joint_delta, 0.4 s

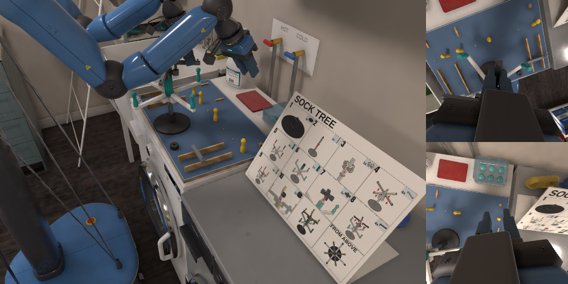R joints 11 27 99 8 -96 -27, 658 -299 1149, 50 4 -86, 29 -95 13, 26. L joints -35 31 90 -1 -106 4, 551 -105 1124, 23 -13 -96, -50 -87 0, 11. Torso joints 830. Base. Camera 171 -1037 1570, 35 70 -62, 90 -45 0

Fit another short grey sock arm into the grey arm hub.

L501496496500509499489 B500500500
